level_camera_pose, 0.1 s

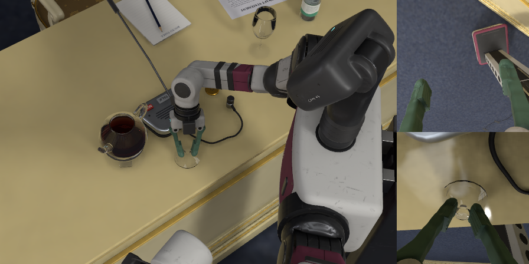R 42 1515 930, 4 94 -34, 99 0 12, 18. L 20 1079 354, 0 100 0, 14 0 99, 100. Camera 1553, 4 84 55, 100 -5 0
R511879482504594466599500512018 L505770338500600500514500599100

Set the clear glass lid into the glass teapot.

R510876483504594466599500512000 L505770339
